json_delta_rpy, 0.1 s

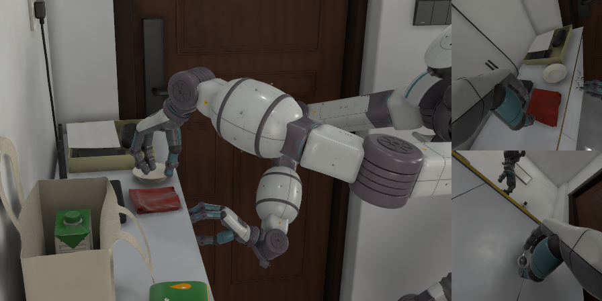R 815 -240 756, 98 -10 -19, 19 -2 98, 43, tips 21 27 153, 30 90 154, 6 90 155. L 932 2 1070, 0 0 -100, -74 68 0, 34, tips 21 -30 153, 29 -85 154, 6 -85 154. Camera 1044 1404 1679, -18 -91 -37, -98 19 1

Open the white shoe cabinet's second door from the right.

{"right": {"position": {"x": 6.3, "y": 0.1, "z": -0.6}}, "left": {"position": {"x": 0.0, "y": 0.1, "z": 0.0}}}
